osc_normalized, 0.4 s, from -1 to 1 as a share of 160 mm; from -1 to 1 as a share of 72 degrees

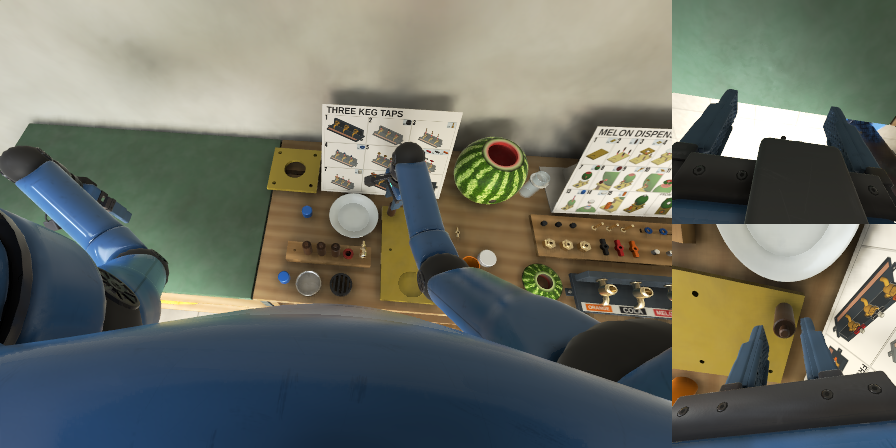R 557 -129 117, 1 0 -100, 92 39 1, 36. L 375 636 238, 0 0 -100, 0 -100 0, 94. Base. Camera 89 5 954, 40 4 -91, 9 -100 0

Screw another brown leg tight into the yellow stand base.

[-0.208, 0.419, 0.163, -0.011, 0.028, 0.482, -0.18, 0.000, 0.000, 0.000, 0.000, 0.000, 0.000, -1.00, 0.000, 0.000, 0.000]
